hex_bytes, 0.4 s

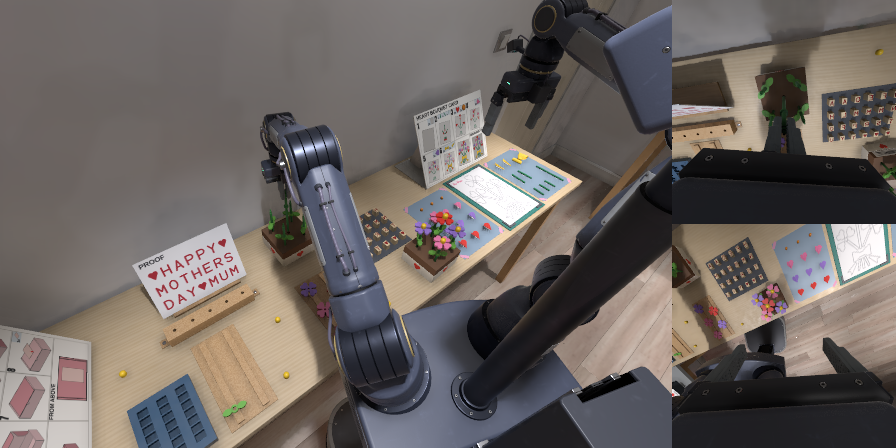R 419 402 710, 0 100 0, 95 0 30, 110. L -120 687 767, 0 100 -1, 92 0 40, 7. Base. Camera 924, 3 73 69, 100 -4 0

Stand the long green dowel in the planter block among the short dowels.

8008008008008008000007F37FA878800800800FFF800800800
